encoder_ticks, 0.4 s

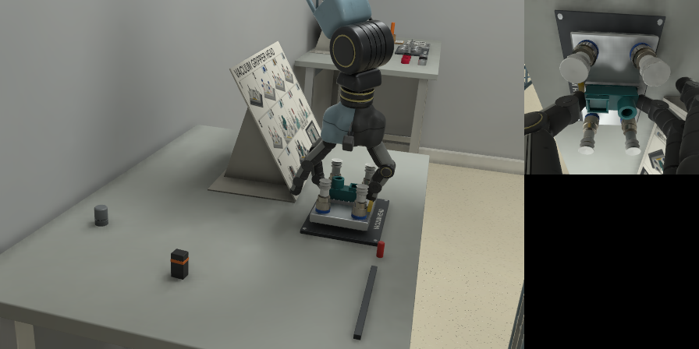R joints 0 87 19 130 39 -47 -37, 321 92 66, 3 -16 -99, 99 13 1, 65, tips 0 -46 175, 30 95 176, 0 43 178, -30 95 176. Torso joints 909. Base. Camera 49 1141 488, 37 -86 -35, -91 -41 5
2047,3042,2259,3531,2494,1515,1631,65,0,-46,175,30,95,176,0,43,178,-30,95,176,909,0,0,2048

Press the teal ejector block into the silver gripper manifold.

2050,3058,2259,3517,2491,1512,1626,50,0,-17,168,30,95,176,0,0,164,-30,95,176,910,0,0,2048
